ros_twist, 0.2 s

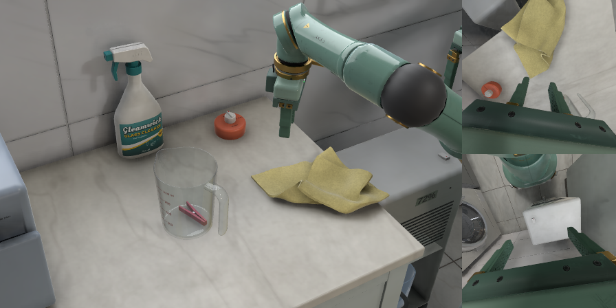R 377 6 936, 0 0 -100, 0 100 0, 110. L 381 498 972, 0 1 -100, -73 68 1, 40. Camera -478 1116 1750, 67 -39 -63, -49 -87 1

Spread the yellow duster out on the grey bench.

right_twist: {linear: {x: 0.000, y: 0.000, z: 0.000}, angular: {x: 0.00, y: 0.00, z: 0.00}}
right_gripper: {position: 0.110}
left_twist: {linear: {x: -0.004, y: -0.130, z: -0.078}, angular: {x: -0.02, y: 0.01, z: 0.54}}
left_gripper: {position: 0.040}
